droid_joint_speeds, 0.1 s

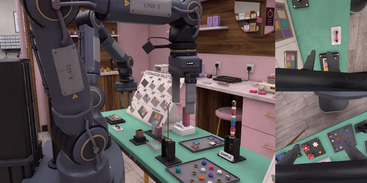R joints -36 -5 -15 105 -20 87 24, 323 -205 293, 0 0 -100, 0 100 0, 110. L joints 13 1 -42 111 -13 52 49, 232 506 123, 0 0 -100, -99 -14 0, 28. Torso joints 530. Base. Camera 134 -828 451, 12 97 -19, 99 -12 -2

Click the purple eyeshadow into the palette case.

[0.00, 0.00, 0.00, 0.00, 0.00, 0.00, 0.00, 0.00, -0.35, -0.14, 0.39, 0.25, -0.36, 0.11, 0.44, 0.74, 0.000, 0.000, 0.000, 0.00]
